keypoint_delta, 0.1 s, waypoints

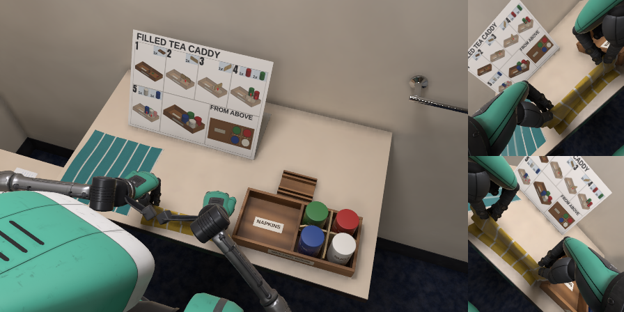R -56 983 482, 0 100 0, 10 0 100, 0, tips 15 37 125, 24 49 125, 6 48 126, -10 43 56, -22 42 51. L -216 984 532, 0 100 -1, -48 0 -88, 0, tips 14 -38 125, 25 -50 126, 6 -50 126, -10 -43 56, -22 -42 51. Base. Camera 1072, 0 82 57, 100 0 0

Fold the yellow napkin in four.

R500497497501501505501500505t501515495i498493497m499493496r500499501l500500500 L499497497503501505503500505t502484495i498507497m500505497r500500500l501500500 B500499500
